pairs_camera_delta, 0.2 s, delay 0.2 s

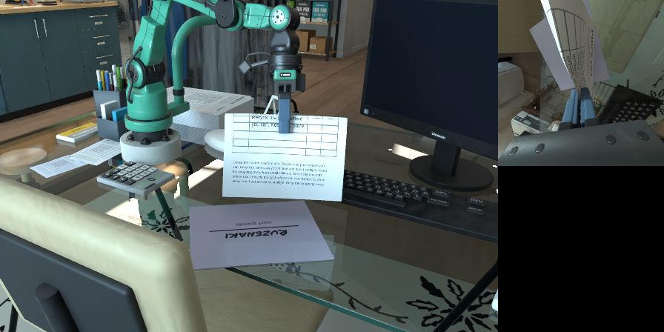R 61 -68 742, 1 99 15, 5 -15 99, 2. Camera 412, 1 -91 -41

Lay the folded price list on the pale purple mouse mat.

position x=-31 y=+45 z=-64 rotation rx=-16.9 ry=-6.2 rz=-2.2 grip=+2
